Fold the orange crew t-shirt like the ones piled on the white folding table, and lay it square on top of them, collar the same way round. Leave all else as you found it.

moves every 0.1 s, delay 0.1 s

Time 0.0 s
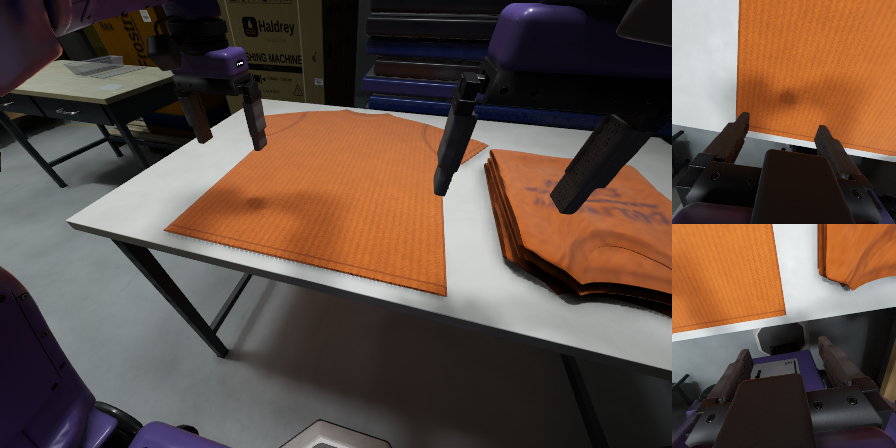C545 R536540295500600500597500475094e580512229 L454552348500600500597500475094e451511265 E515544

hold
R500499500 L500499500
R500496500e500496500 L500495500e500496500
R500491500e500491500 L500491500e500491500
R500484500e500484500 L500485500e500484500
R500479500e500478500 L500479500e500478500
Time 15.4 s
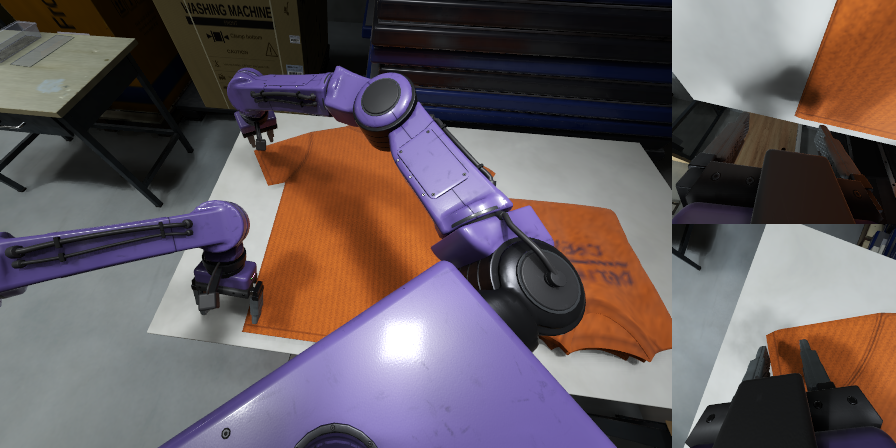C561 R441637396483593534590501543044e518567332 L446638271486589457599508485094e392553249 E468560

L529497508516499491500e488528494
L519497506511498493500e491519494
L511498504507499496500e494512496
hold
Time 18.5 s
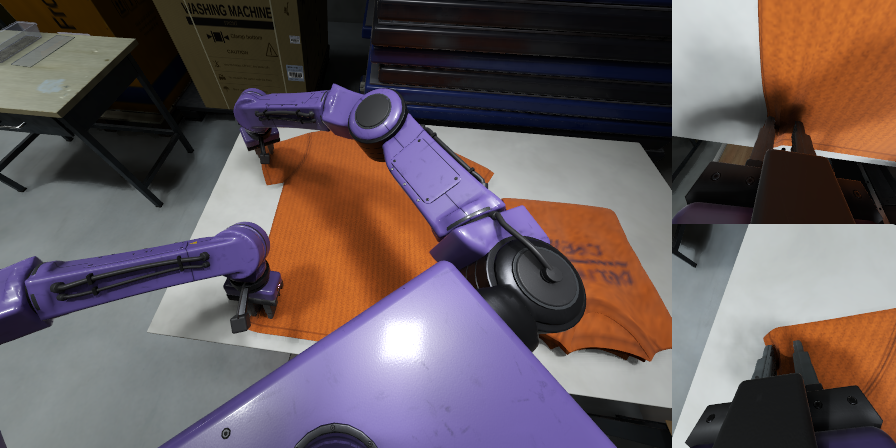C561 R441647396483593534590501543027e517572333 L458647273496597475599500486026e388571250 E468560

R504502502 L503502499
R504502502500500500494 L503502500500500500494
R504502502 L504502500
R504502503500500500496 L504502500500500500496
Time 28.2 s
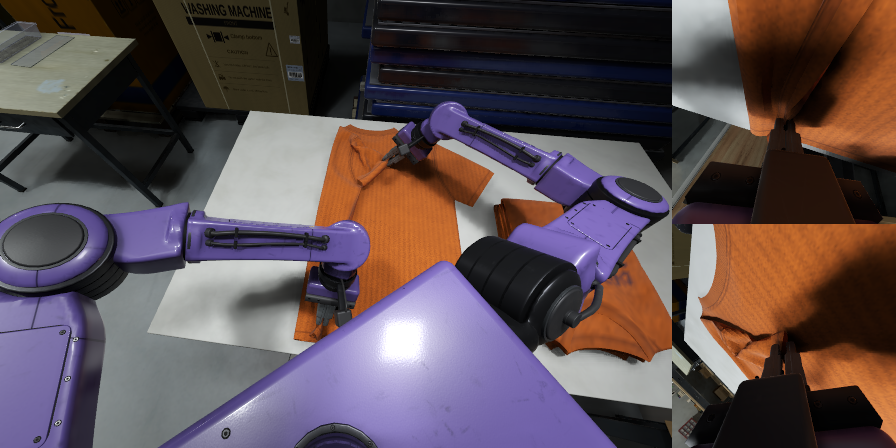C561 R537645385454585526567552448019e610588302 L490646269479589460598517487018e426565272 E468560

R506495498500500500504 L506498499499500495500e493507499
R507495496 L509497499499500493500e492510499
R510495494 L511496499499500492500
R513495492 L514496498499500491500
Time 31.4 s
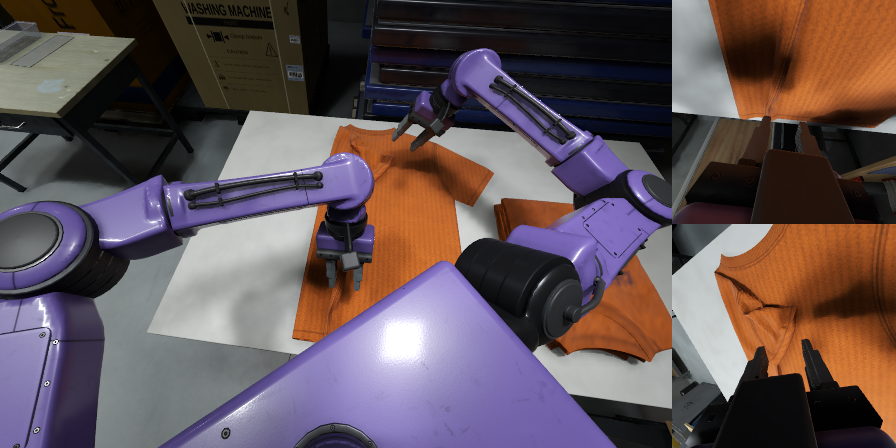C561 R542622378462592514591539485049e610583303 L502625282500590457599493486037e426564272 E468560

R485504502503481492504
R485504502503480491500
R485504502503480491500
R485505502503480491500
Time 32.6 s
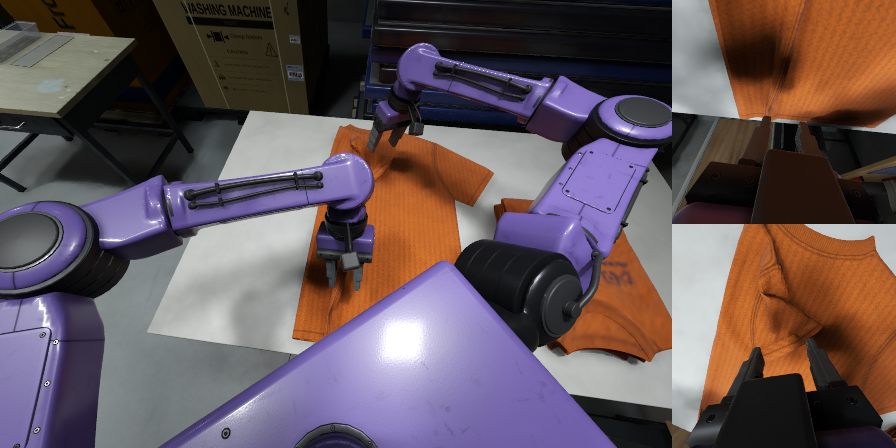C561 R528628380485599505587511549061e597564319 L502625282500590457599493486037e426564272 E468560

R485510500500482492503
R485513499498483492500
R485516499498484493500
R488519499498485493500
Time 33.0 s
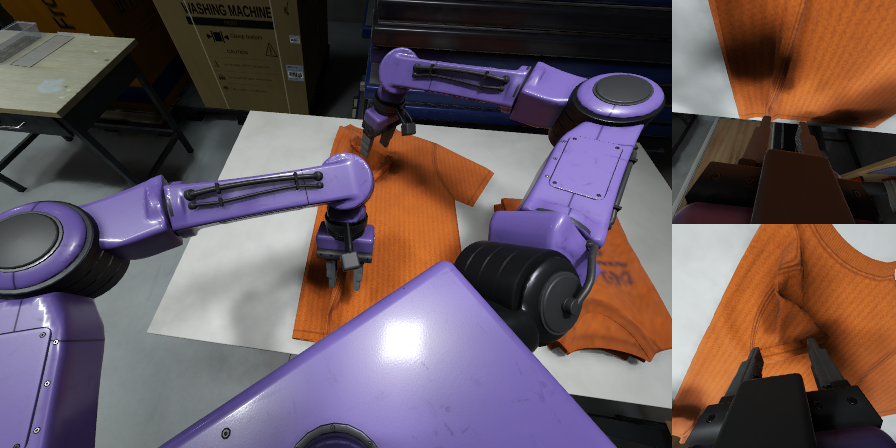C561 R524631380492600503578505563064e591561323 L502625282500590457599493486037e426564272 E468560

R490521499498486494504
R495523500499489495500
R498525500499492496500
R500528500500495498500
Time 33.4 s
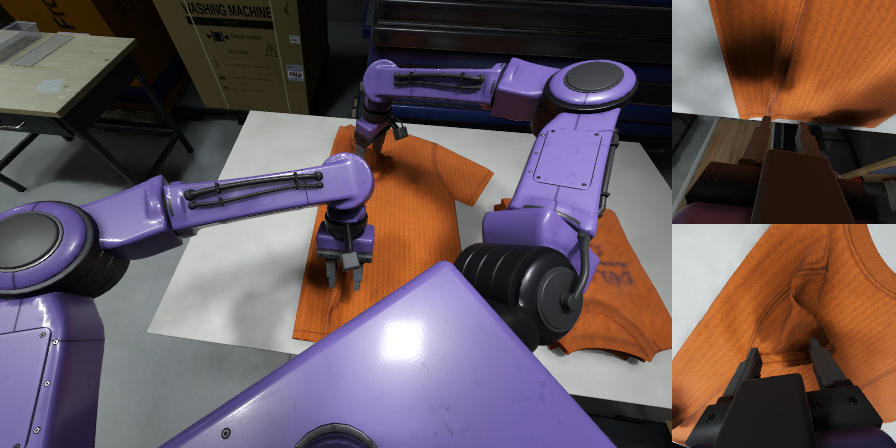C561 R521639380499600500567501574068e583560328 L502625282500590457599493486037e426564272 E468560

R500528500
R500522499
R500512500500500500505
hold
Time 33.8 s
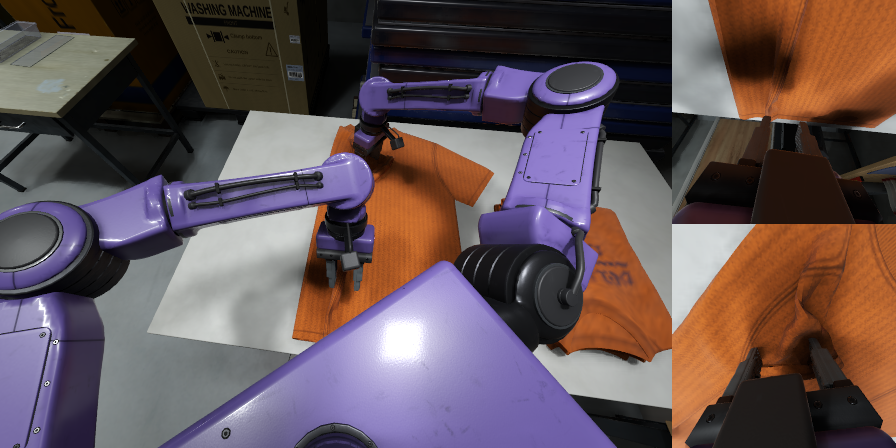C561 R521646380500600500565501576070e581561329 L502625282500590457599493486037e426564272 E468560

R500501500500500500497
hold
hold
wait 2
R502499498
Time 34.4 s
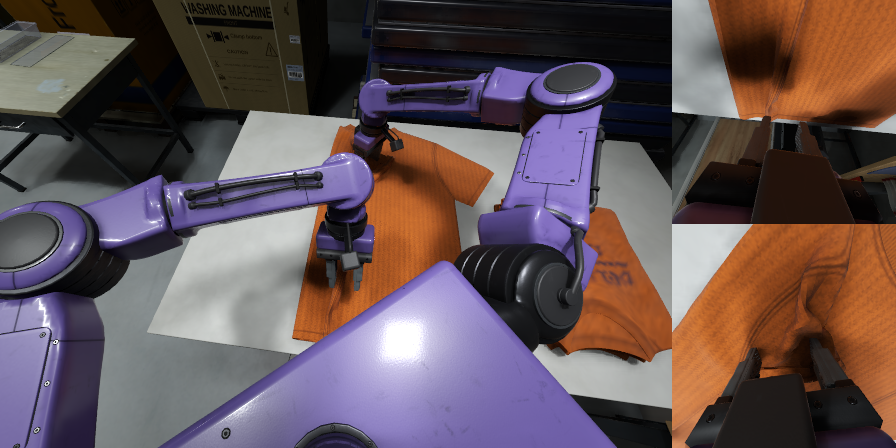C561 R521647380500600500565501576070e581561330 L502625282500590457599493486037e426564272 E468560

R504499496
R506499495
R507500493
R508500493
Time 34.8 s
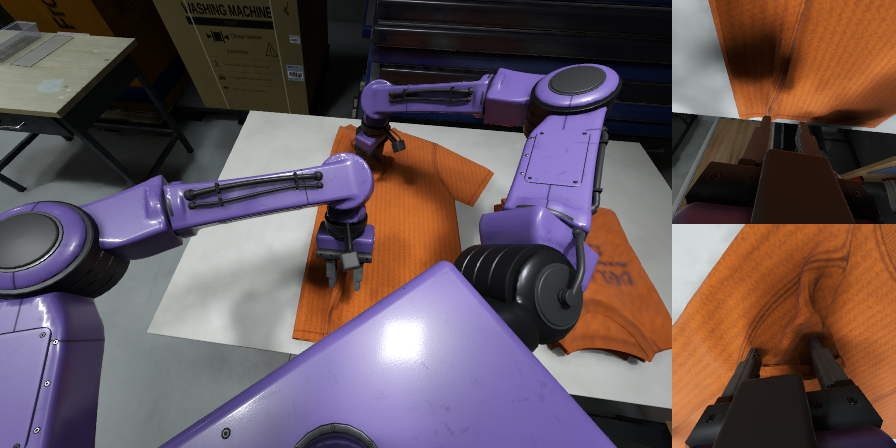C561 R522646379500600500565501576070e582561329 L502625282500590457599493486037e426564272 E468560

R508500492
R509500492
R509500492
R509500491
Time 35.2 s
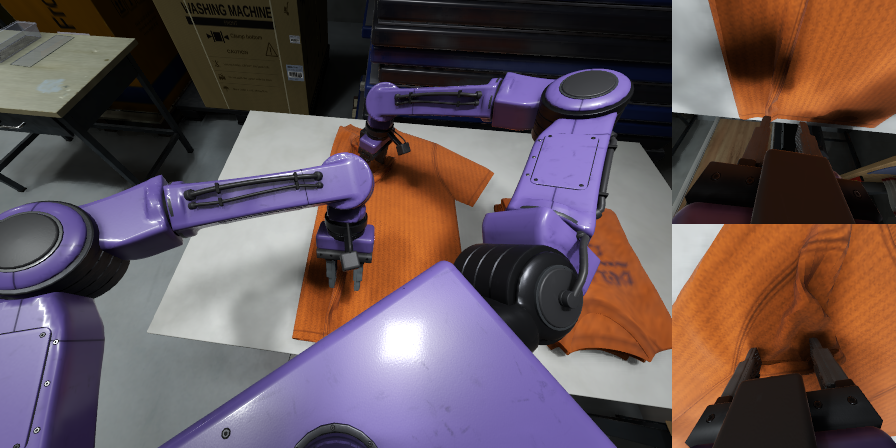C561 R525646377499600500565501576070e586562327 L502625282501590457599493486037e426564272 E468560

R509500492
R506500494
hold
hold
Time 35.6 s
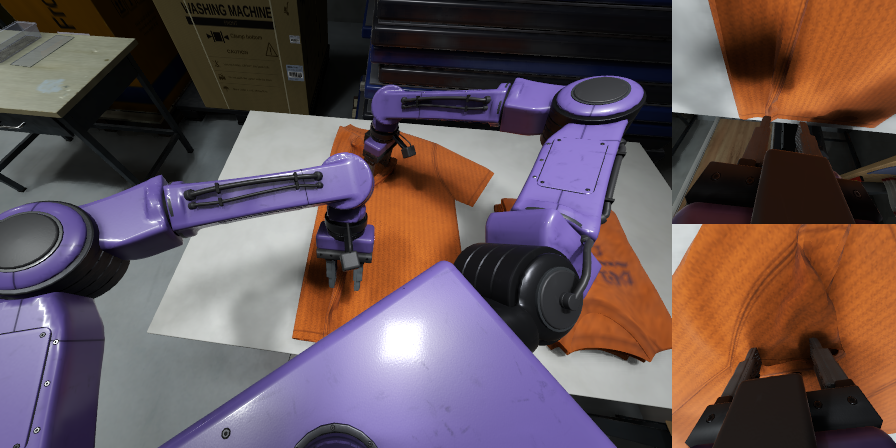C561 R528646374499600500565501576070e589563325 L502625282500590457599493486037e426564272 E468560

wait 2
R503499497
R506500495
R508500492
R509500491
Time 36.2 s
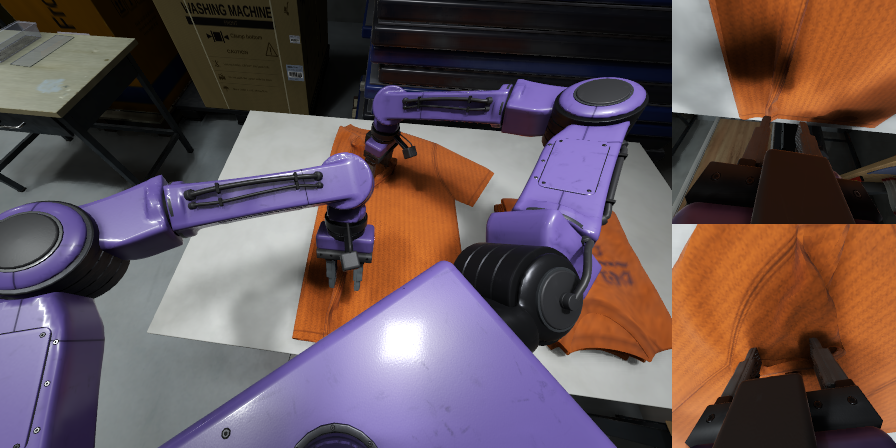C561 R529646373500600500565501576070e591564324 L502625282501590457599493486037e426564272 E468560

R510499491
R510499491
R511500491
R511500491
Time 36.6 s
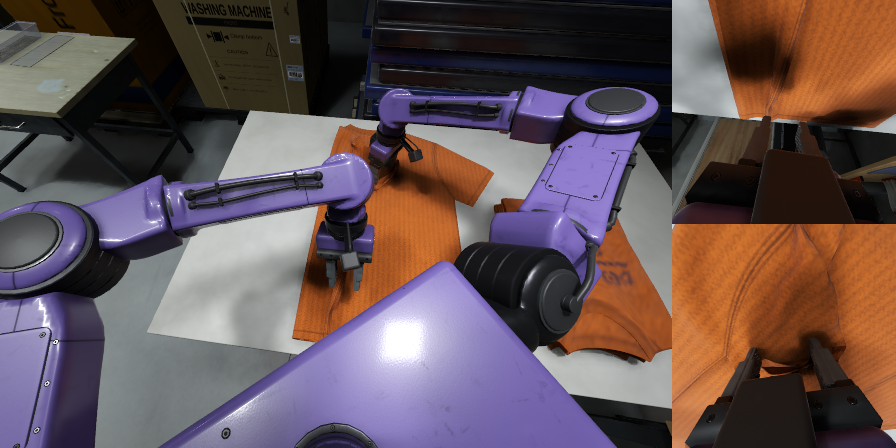C561 R532646371500600500565501576070e595566321 L502625282501590457599493486037e426564272 E468560

R511500490
R511499490
R510497491
R511494491
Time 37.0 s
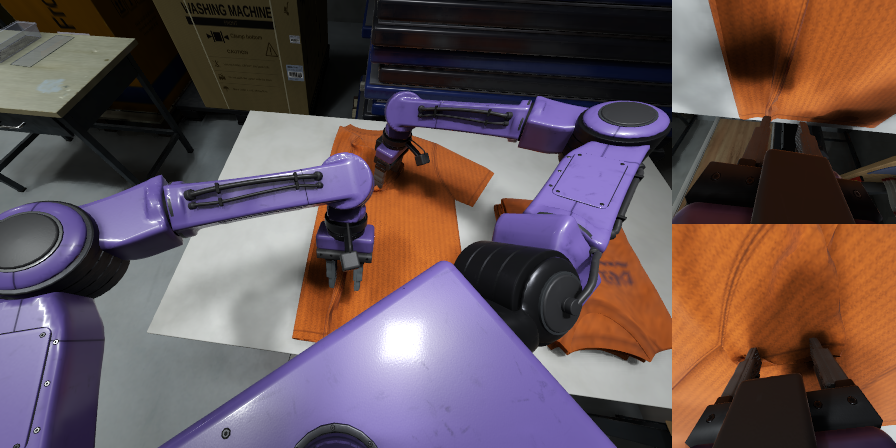C561 R535646368499600500565501576070e600569317 L502625282501590457599493486037e426564272 E468560

R510488491
R510482491
R509473492
R508465493
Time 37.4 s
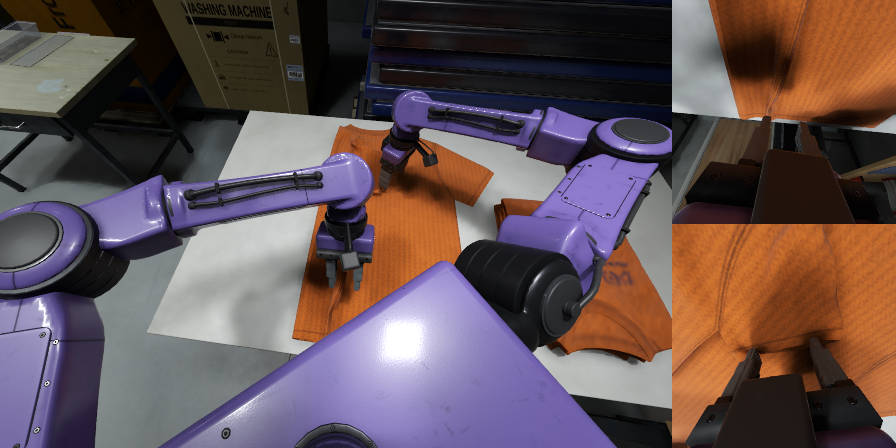C561 R538643365499600500565501576070e603572314 L502625282501590457599493486037e426564272 E468560

R506455495
R504452496
R502463498
R501479499
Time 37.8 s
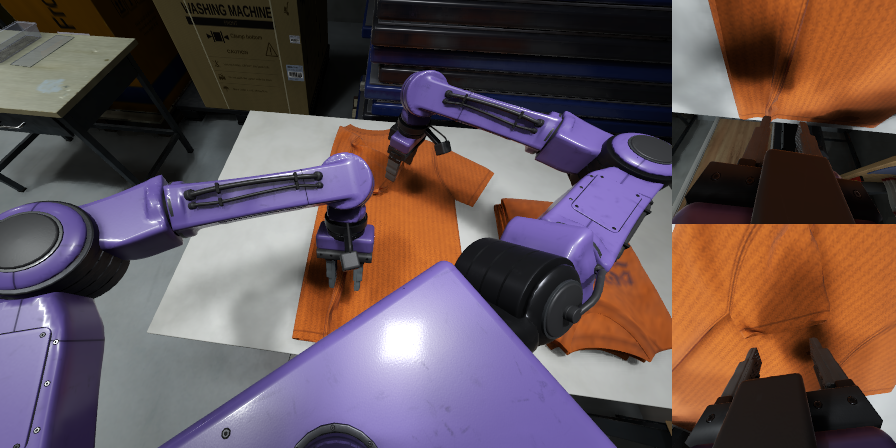C561 R541631363499600500565501576070e606575310 L502625282501590457599493486037e426564272 E468560

hold
hold
R500499500
hold
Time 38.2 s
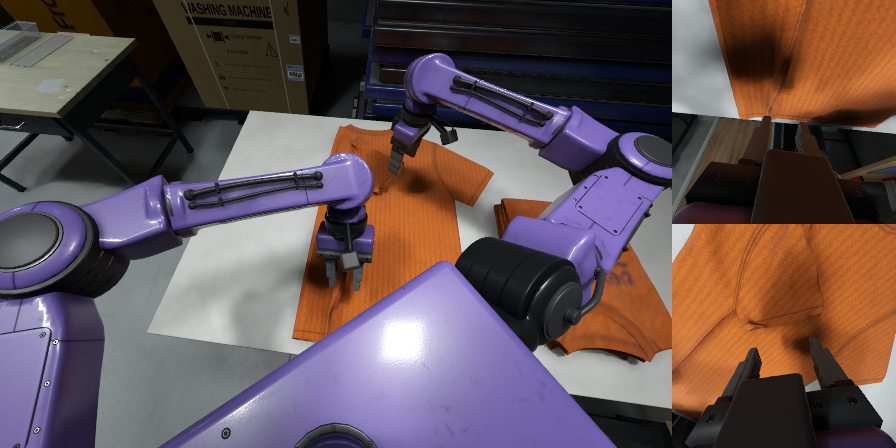C561 R541626363500600500565501576070e606575310 L502625282501590457599493486037e426564272 E468560

R497499497500500500503 L496498503501499501500
R492498492500499499500 L487496509503497501500
R487497486500498499496 L478494515504496502504
R483496482499497498500 L471493520506495502500e478492492
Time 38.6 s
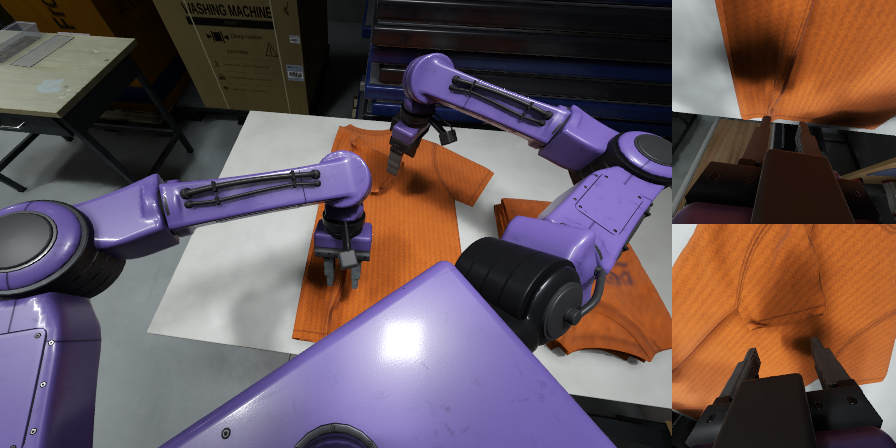C561 R539625361500600499565500576068e605574310 L499624285501591459599494488041e424562271 E468560

R479495479499497498500 L466492523506494502497e477492491
R478495477499496498500 L463491526507493502500e475493490
R476495474498496498496 L459490528508492503500e474491488
R474495473498496497500 L456490530508492503500e474491487
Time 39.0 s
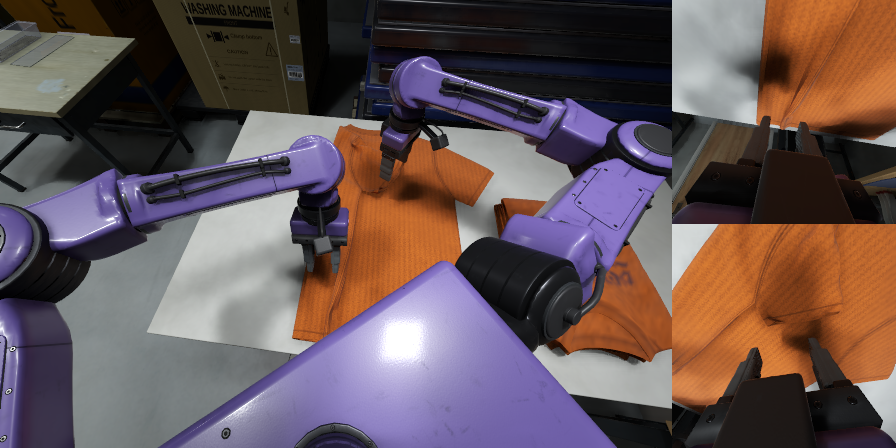C561 R533624354502600499562500579064e604571313 L488622292501594466600497495038e416560268 E468560

R473495470498496497500 L453490531509492503500e474491486
R471495469498495497500e484481514 L450491532509491503500e473494485
R471496467498495497497 L447492533510491504500e474494484
R470497465498495497500 L445493534510490504504e475496484
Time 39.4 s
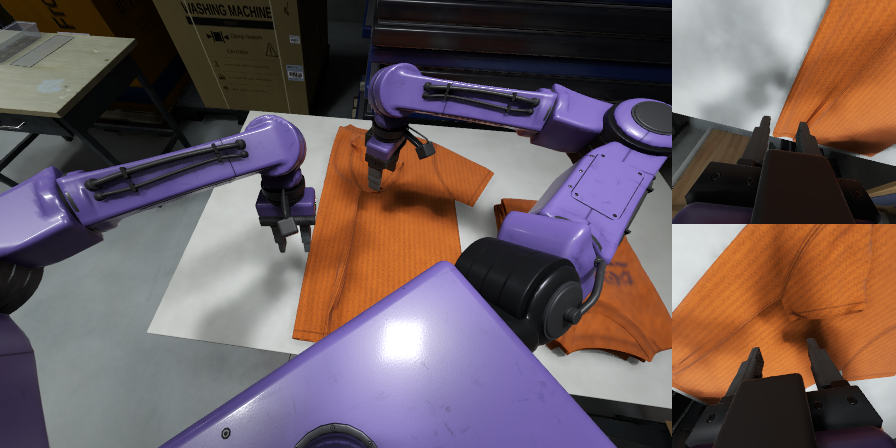C561 R524622345506600497558499582061e599564317 L473619302501597476600500505038e407558263 E468560

R470497464498495497500 L443493535510490504500e476498484
R470497463498494497500 L442494535511490504500e477499484
R469498463497494497497 L440496535511490504500e478501484
R469499462497495497507 L439497534511490504500e479502484
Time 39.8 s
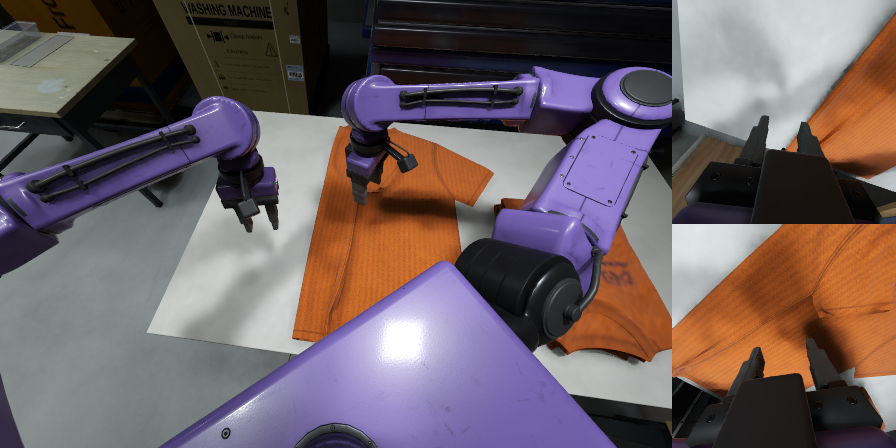C561 R515621335510599496553498585058e593558321 L457617312499599485599503515042e402557259 E468560

R469500462497495497500 L438498533511490504500e480505485
R469500461498495498500 L438500533511489505503e482507486
R469501461498495498497 L437501532512489505500e483508487
R470502461498495498507 L437502531512489505497e484509487
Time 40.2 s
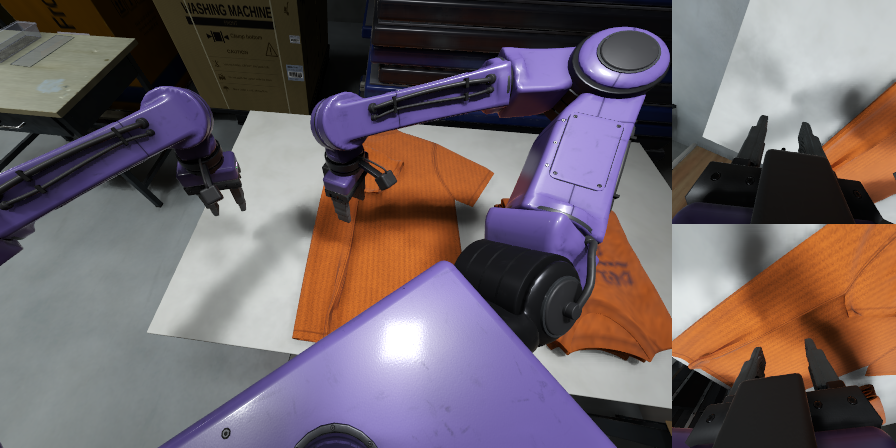C561 R506621323514599494548499588058e582550326 L438617323496600497596505526045e395558254 E468560

R470503462498495498506 L438503530512489504500e485509487
R471503462498496498500 L439504529512489504500e488510491
R472503462498496498500 L440505529511490504500e490510491
R473503463498496498500 L442506528511490504500e492512494
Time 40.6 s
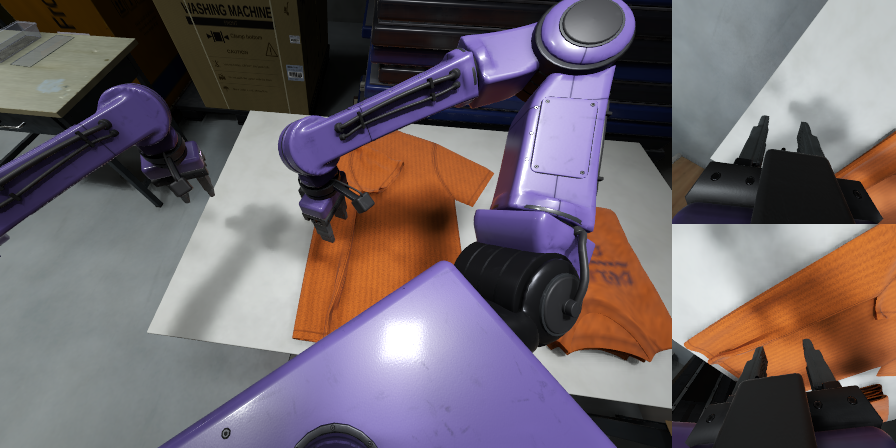C561 R496622311517598493544499590052e568544329 L418618332491599508592505539042e391561251 E468560

R474504465498496498497 L443507526511490504500e493512495
R475504466498496498500 L445507524511490504500e494511496
R476505468498496498500 L446508522510491504504e495512496
R477506469498496498500 L449508521510492504500
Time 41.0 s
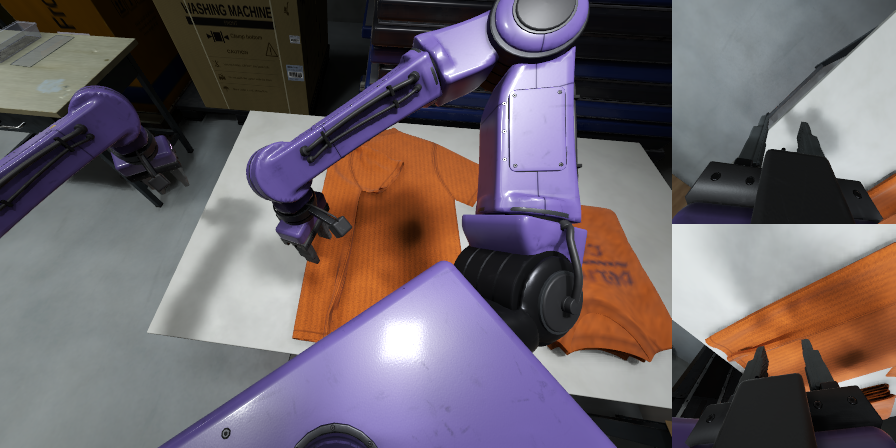C561 R487624298521598492539499592049e549539330 L398620341485597519587503550046e388566249 E468560

R479506470498496498497 L452508520509492504500
R480506472 L456508519508493503500
R483505474499497499500e468502496 L460507517508493503500
R485505476499498499500 L465507515507494503500
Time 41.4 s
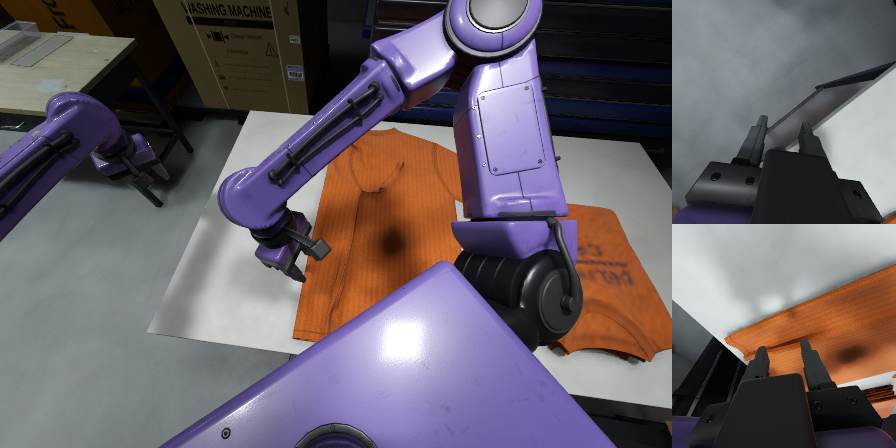C561 R481626289523597492536499593046e537538329 L383622347480595526582502557046e388568249 E468560

R489504482499498499500 L473506511506495502503
R493503489499499500500 L484504507
R497501495499499500503 L493502504502499501495
hold
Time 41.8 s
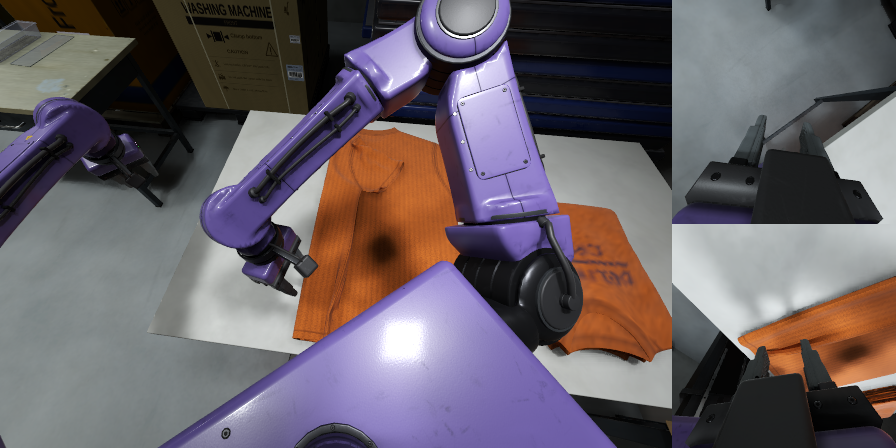C561 R478627285524597491534500594047e531539328 L376624350477593529579500561049e389570250 E468560

R501500499500500500495 L501500501
R500500500
R500500500
hold
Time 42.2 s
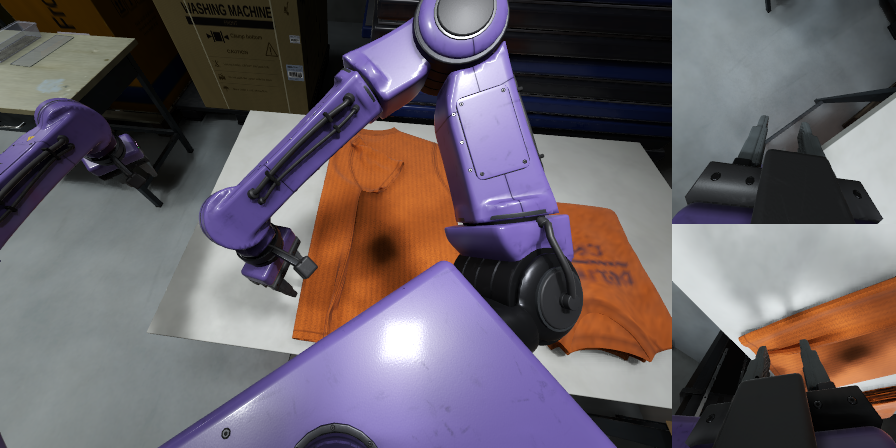C561 R478627284524597491534500594044e531539328 L376624350477593530580500561044e389570250 E468560

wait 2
B500500496
B500500489
B500500480
B500500472
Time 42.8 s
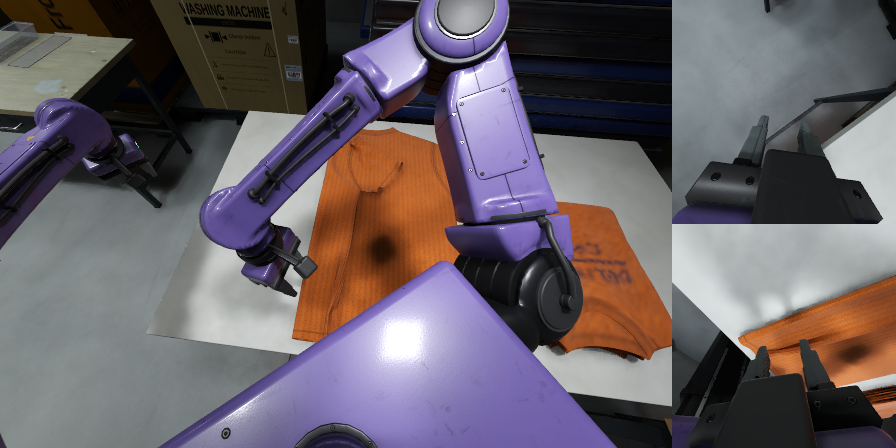C561 R478627284524597491534500594044e531539328 L376624350477593530580500561044e389570250 E468560

L502499501 B500500464
B500500457
R501500500 B500500450
L501500501 B500500443
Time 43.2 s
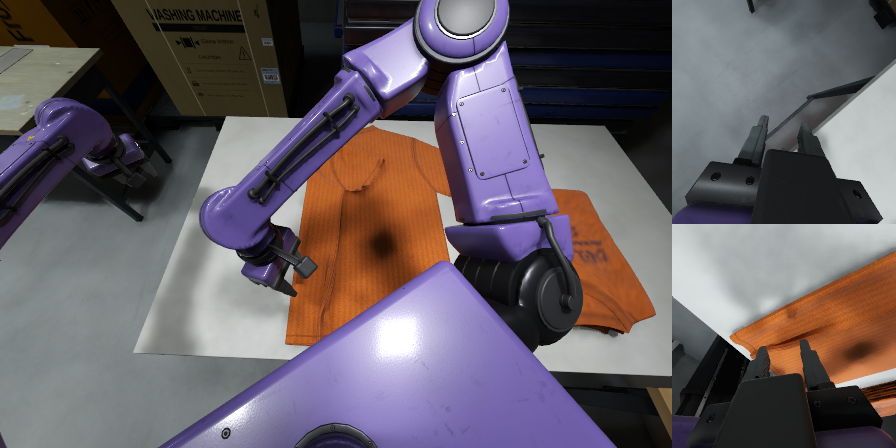C561 R478627284524597491534500594044e533539327 L376624350477593530580500561044e389570252 E468560

B500500436
B500500431
B500500426
L501500500 B500500422
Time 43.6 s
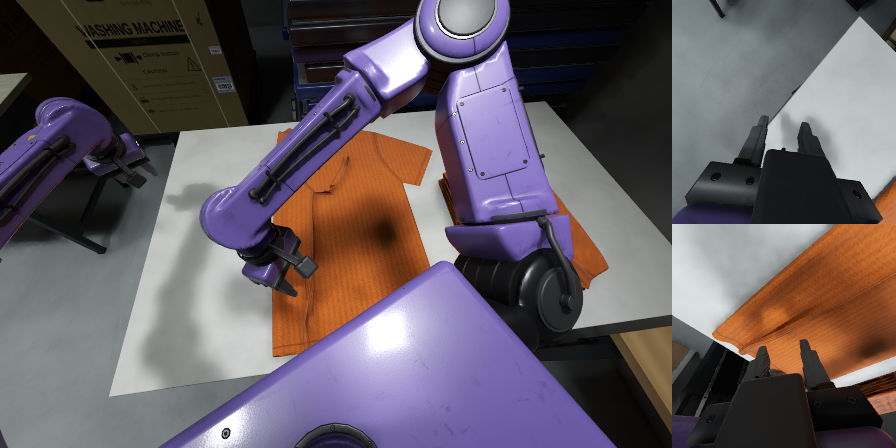C561 R478627284524597491534500594044e531539328 L376624351477593530580500561044e389570250 E468560

B500500418
B500500415
R501500500 L501499500 B500500412
B500500410
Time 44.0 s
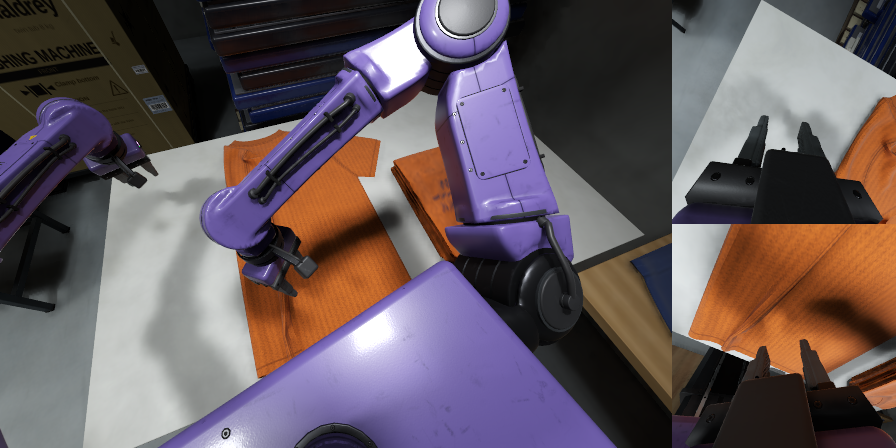C561 R478627284524597491534500594044e534539327 L376624351477593530580500561044e390570254 E468560

L501499500 B500500409
B500500410
B500500411
B500500412
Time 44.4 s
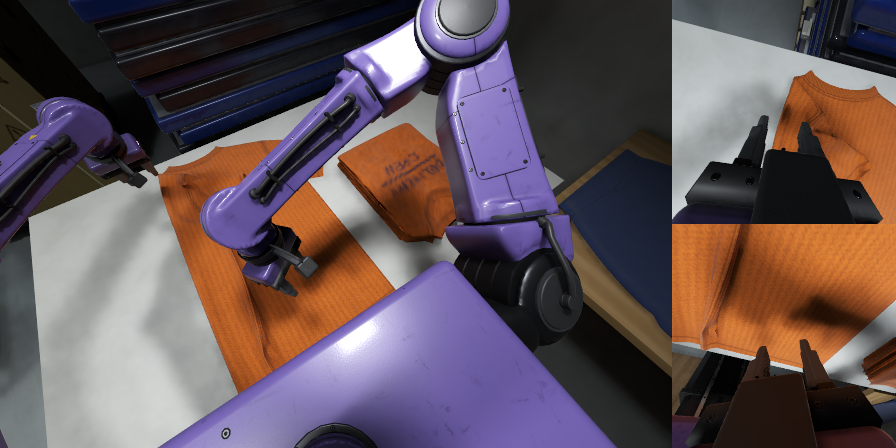C561 R478627284524597491534500594044e534539327 L376624351477593530580501561044e390570254 E468560

B500500414
B500500417
B500500422
B500500426
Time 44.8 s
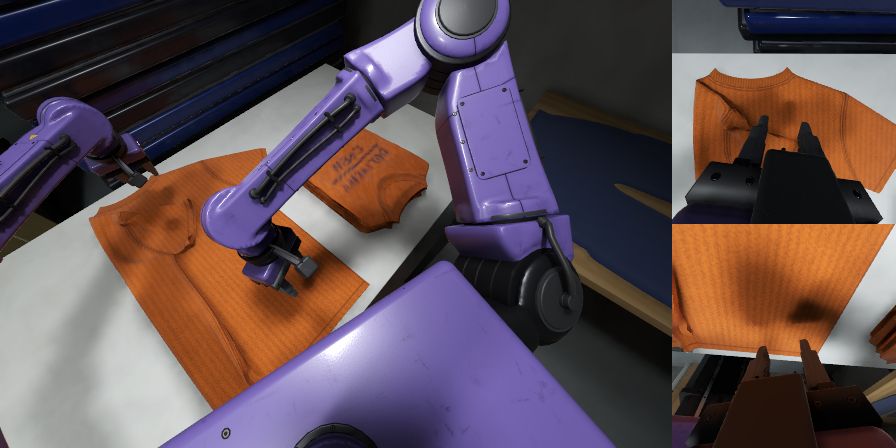C561 R478627284524597491534500594044e531539328 L376624351477593530579501561044e389570250 E468560

B500500431
L499500499 B500500437
B500500443
B500500450
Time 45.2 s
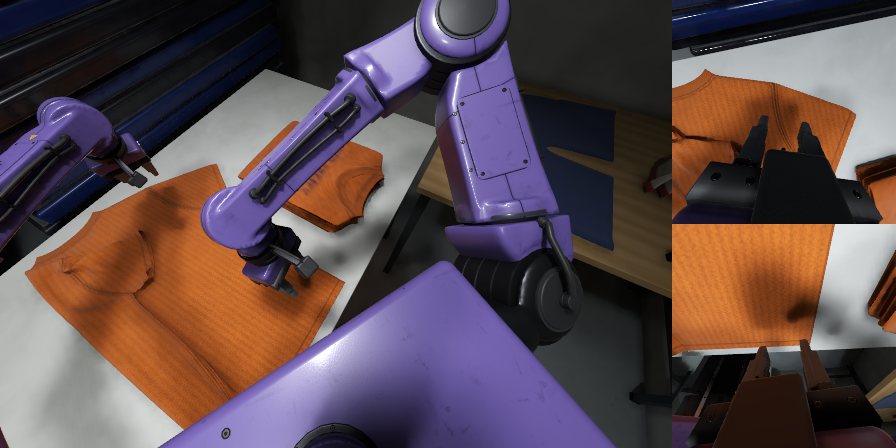C561 R478627284524597491534500594044e533539327 L376624351477593530579501561044e389570253 E468560

B500500457
L499499499 B500500465
R499500500 B500500473
B500500481
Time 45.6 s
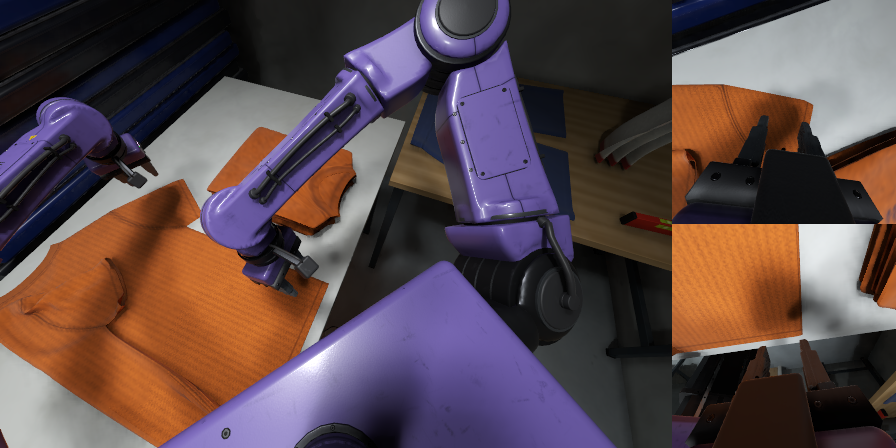C561 R478627284524597491534500594044e531539328 L376624351477593530579501561044e389570250 E468560

L499500499 B500500489
R499500499 L498500498
hold
L499500499
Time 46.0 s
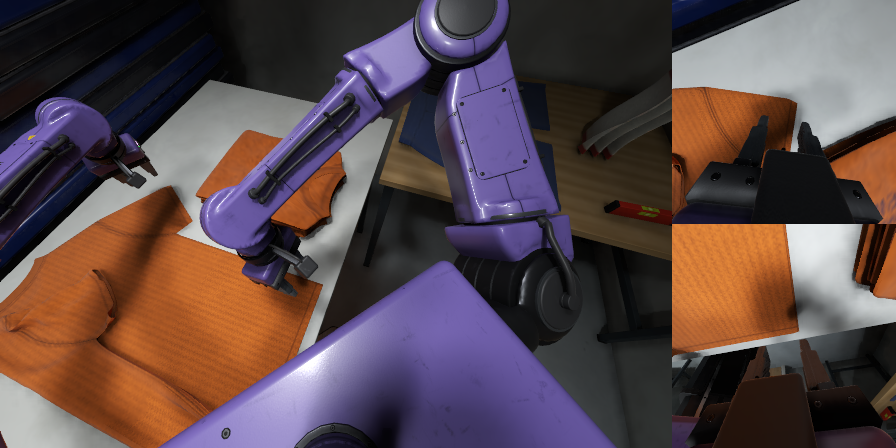C561 R478627284524597491534500594044e531539328 L376624350477593530579501561044e388570250 E468560

hold
hold
E501500
E514500
E539500
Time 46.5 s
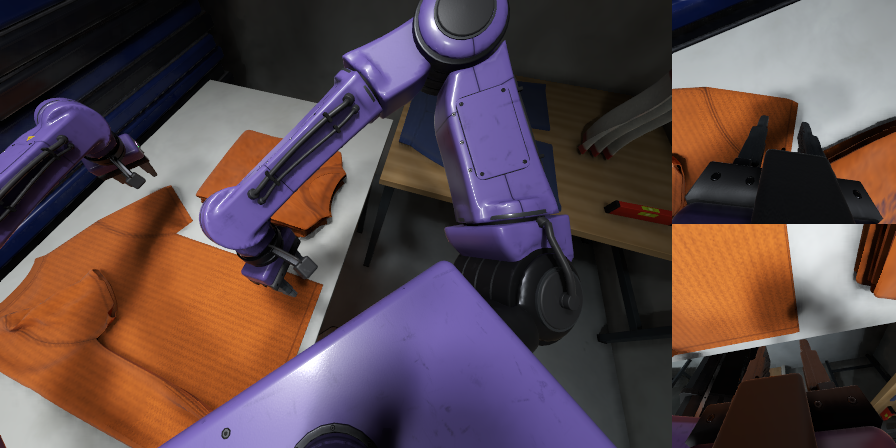C561 R478627284524597491534500594044e531539328 L376624350477593530580500561044e388570250 E469560

E573500
E607500
E633500
E649500
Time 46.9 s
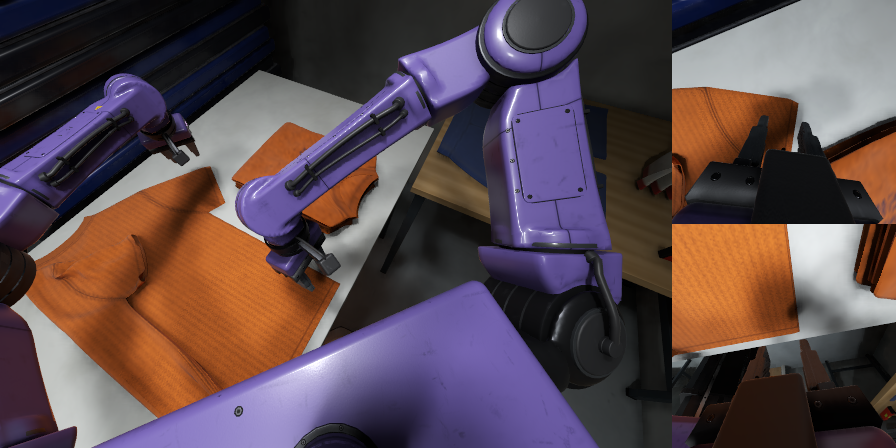C561 R495627288521597485560500580044e558539314 L416624381486593535594500535044e399570281 E485560

E652500
E643500
E621500
E589500
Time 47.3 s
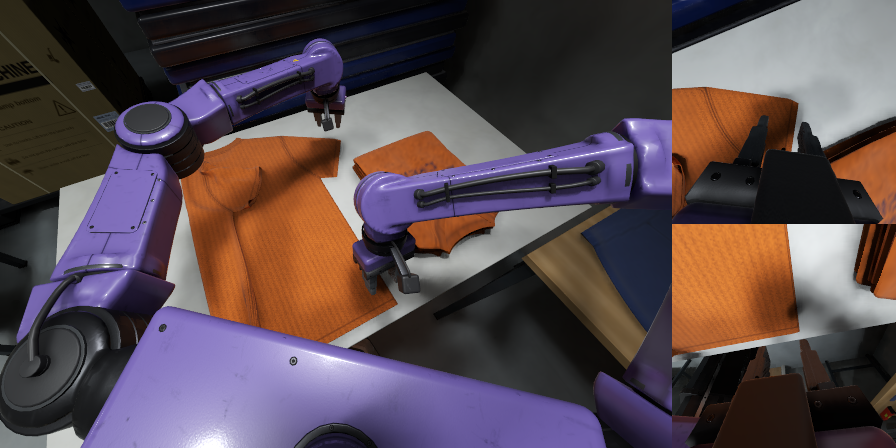C561 R528627279508597475595500531044e595539264 L517624400509593537597500475044e446570328 E520560

hold
hold
hold
hold
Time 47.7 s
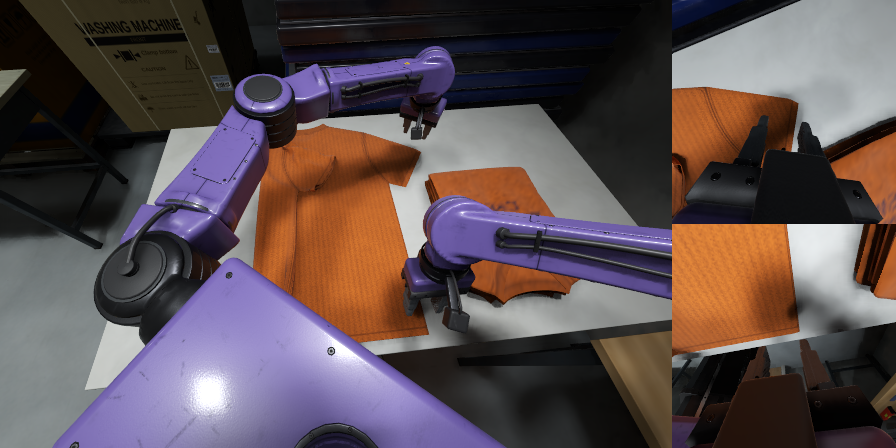C561 R539627271502597474600500508044e600539241 L557624391517593534588500453044e471570338 E534560

hold
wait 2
R499505500 L501505501
R499510500 L502510503
R499516500 L503517504
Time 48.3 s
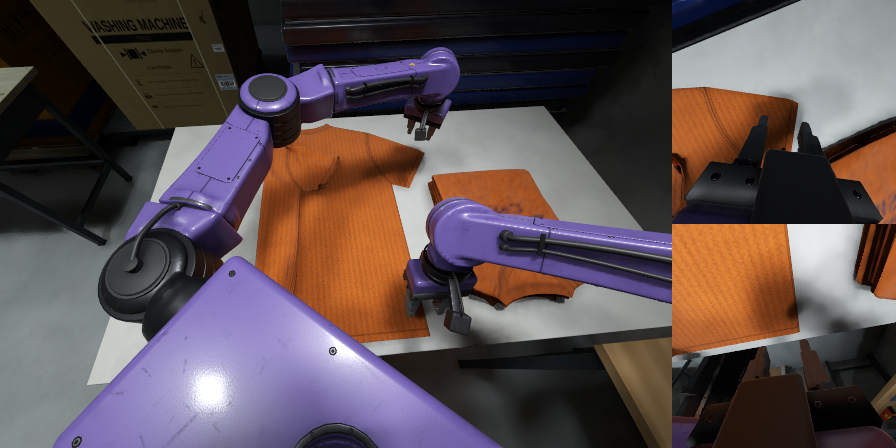C561 R539627270502597474600500508044e600539240 L558625391518593533588500452044e471570338 E534560

R499519500 L504521505
R499522500 L504525504
R499524500e501515510 L504526503
R499525500 L503527502
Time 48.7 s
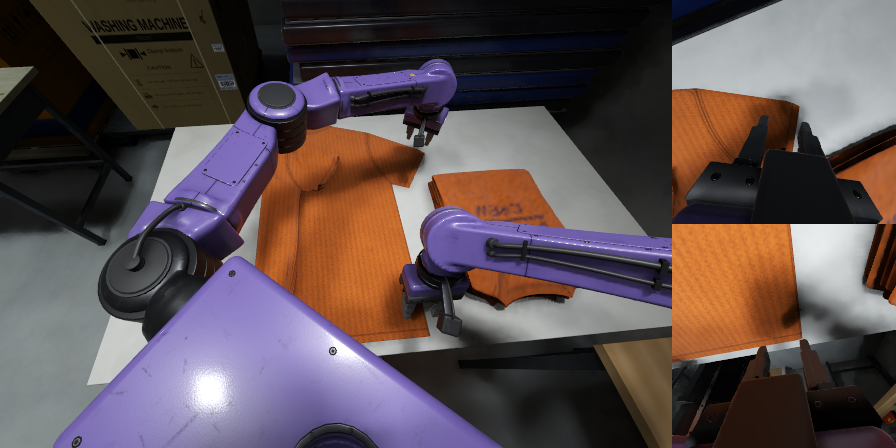C561 R539634270502597474600500508044e600542244 L559632392518593533588501452044e474573337 E534560

R499526500 L502528502
R500525500 L502527501
R500523500 L501526501e502515497
R500520500 L500522500
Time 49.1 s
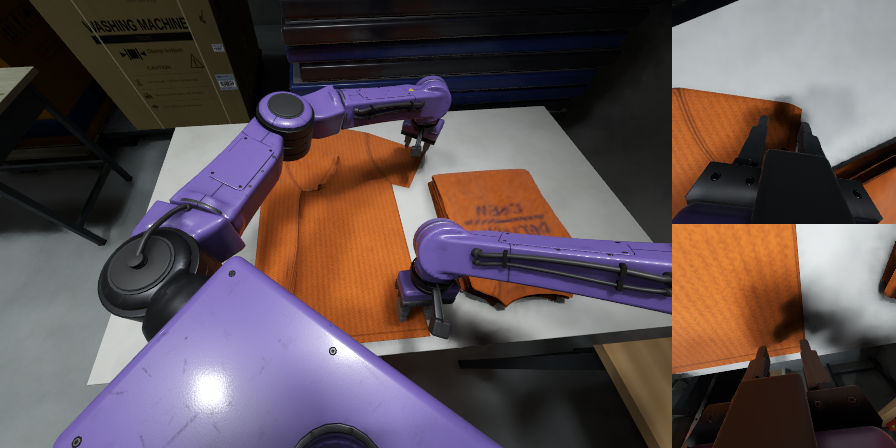C561 R539643271502597474600500508044e599547247 L560641393517593533588501452044e476577336 E534560

R500518500 L500519500
R500513500 L500514500
R500510500 L500510499
R500506500e502507501 L500506499
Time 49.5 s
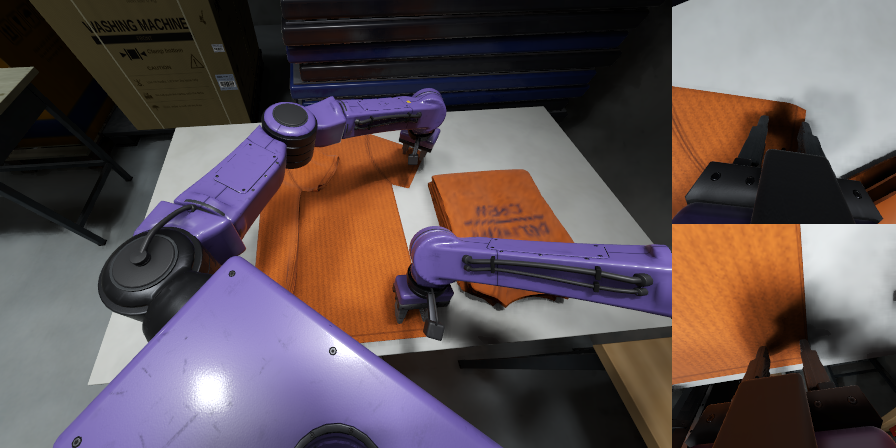C561 R539647270502597474600500508044e599550249 L559646393518593533588501452044e477580336 E534560

R500505500 L500504499
L500503500
L500503500
hold
